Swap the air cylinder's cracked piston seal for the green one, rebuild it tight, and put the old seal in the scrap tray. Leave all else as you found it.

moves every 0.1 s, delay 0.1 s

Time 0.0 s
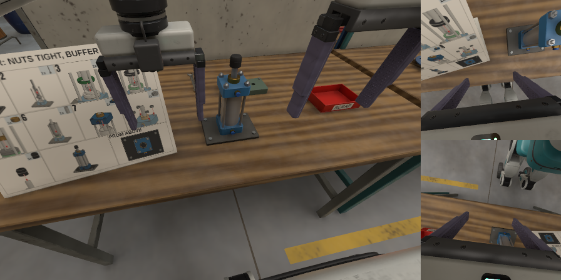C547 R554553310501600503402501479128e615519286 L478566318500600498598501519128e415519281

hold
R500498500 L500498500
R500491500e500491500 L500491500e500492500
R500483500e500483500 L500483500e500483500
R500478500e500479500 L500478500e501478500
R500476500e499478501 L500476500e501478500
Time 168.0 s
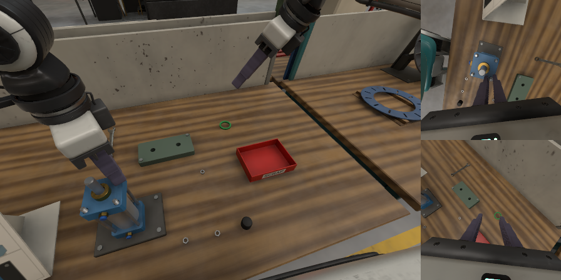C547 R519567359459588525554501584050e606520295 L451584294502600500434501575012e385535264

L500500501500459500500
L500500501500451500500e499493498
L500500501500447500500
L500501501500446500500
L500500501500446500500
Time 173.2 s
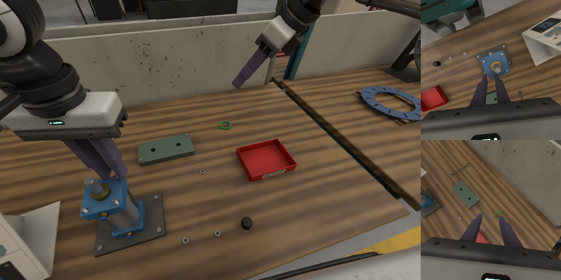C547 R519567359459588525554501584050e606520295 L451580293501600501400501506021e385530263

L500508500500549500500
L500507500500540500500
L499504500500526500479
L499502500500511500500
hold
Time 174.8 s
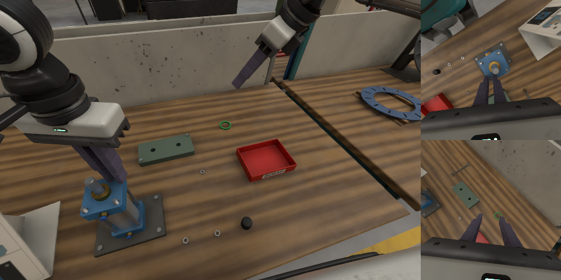C547 R519567359459588525554501584050e606520295 L451584293501600501400501499012e385532263

L500500501500446500500
L500500501500446501500
L500500501500447501500e499492498
L500500500500447500500
L500500500500446500500
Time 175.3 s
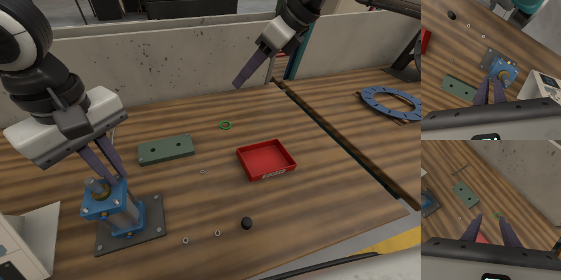C547 R519567359459588525554501584050e606520295 L451584293499600501449500414012e384528262

L500500500500447500500e501491498
L500500500500447500500
L500500501500446500500
L500500501500446500500
L500500501500447500500e502492499
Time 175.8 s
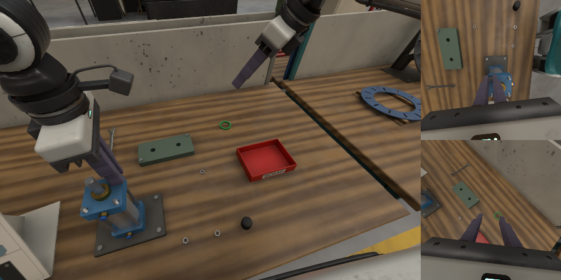C547 R519567359459588525554501584050e606520295 L452584293499600500547501412012e384524260

L500500501500447500500
L499500501500447500500
L499500501500451500500e501492498
L499500501500460500500
L500500501500473500515
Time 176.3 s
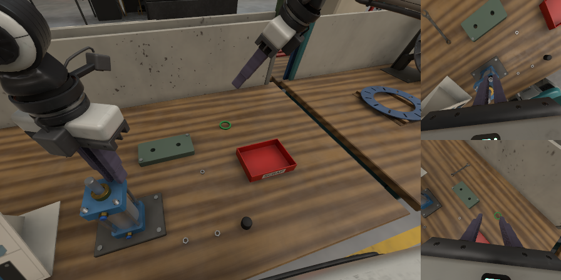C547 R519567359459588525554501584050e606520295 L453584294499600499600501492012e385520259

L500500501500488500509
hold
hold
hold
hold
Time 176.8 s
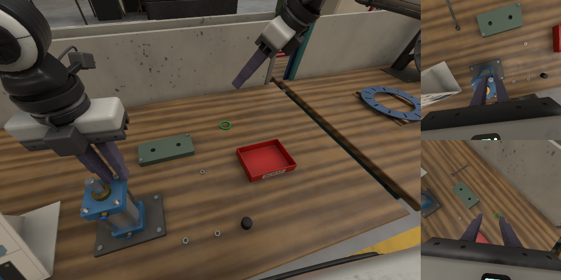C547 R519567359459588525554501584050e606520295 L452584294500600499599501517021e385519259

L500499499500508500500
L500496499500521500500
L500494500500534500500
L500493501500545500500e501501501
L500495501500551500500e502502502
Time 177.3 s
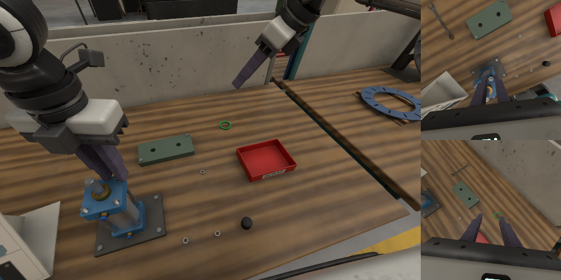C547 R519567359459588525554501584050e606520295 L453582294499600499599501486021e385520260

L501497500500553500500e501505503
L501499499500554500500
L500500500500554500500
L500500500500553500500
L500500500500553500500e501504502
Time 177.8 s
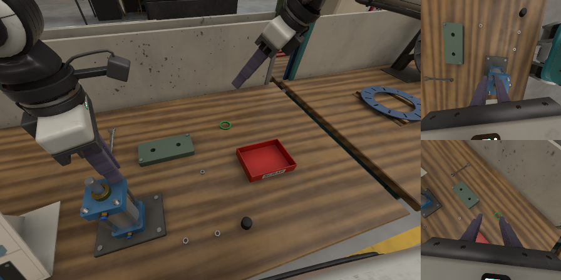C547 R519567359459588525554501584050e606520295 L452580293499600500541500409021e385524261

L500500500501554500500
L500500500501554500500
L499500500500553500500
L500500500500553501500
L501500500500553500500e501504502
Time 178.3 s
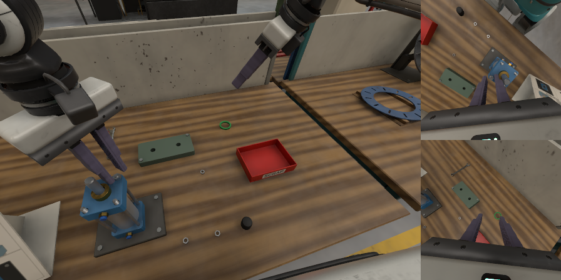C547 R519567359459588525554501584050e606520295 L451580293500600501443501418021e385527262

L500500499500554500500
L499500500500554500500
L500501500500553500500
L500503500500553500500e501506502
L500506499500553500500
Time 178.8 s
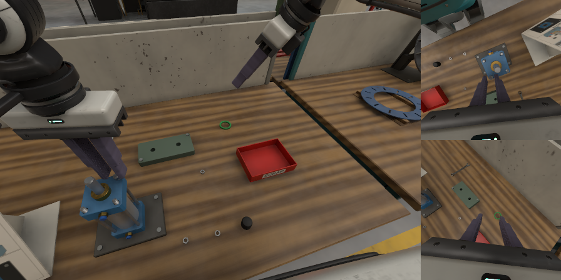C547 R519566359459588525554501584050e606520295 L451580294501600501400501506021e385531264

L500506500500548500500
L500506501500540500500
L500504501500527500479
L500501500500512500500e499498499
L500500500
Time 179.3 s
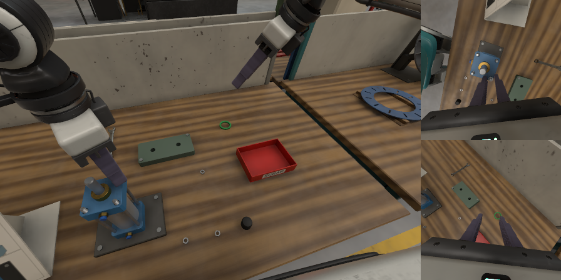C547 R519567359459588525554501584050e606520295 L451583294501600500435501576021e386535264

hold
hold
hold
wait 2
L499501500500486500500
L499501500500471500500
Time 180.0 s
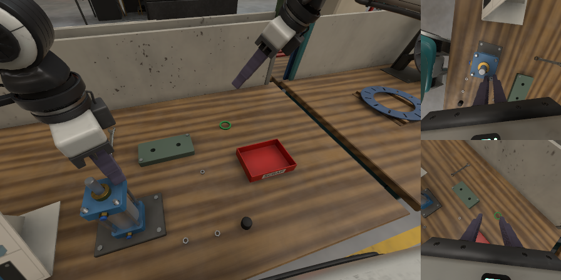C547 R519567359459588525554501584050e606520295 L451583294501600500437501578012e385534264

L499501500500459500500
L499501500500451500500
L499501500500447500500e498493497
L499501499500446500500
L500501499500446500500
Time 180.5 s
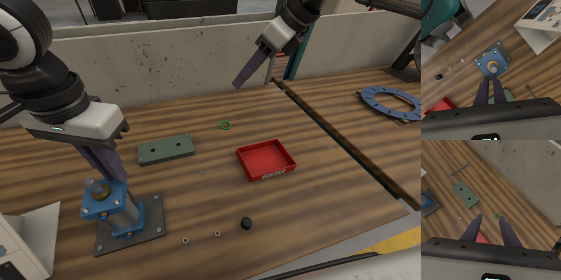C547 R519567359459588525554501584050e606520295 L450583294501600501400501509012e385533263

L500500499500447500500
L500501499500447500500e500492498
L500501499500447500500
L501501500500447500500
L501501500499447500500
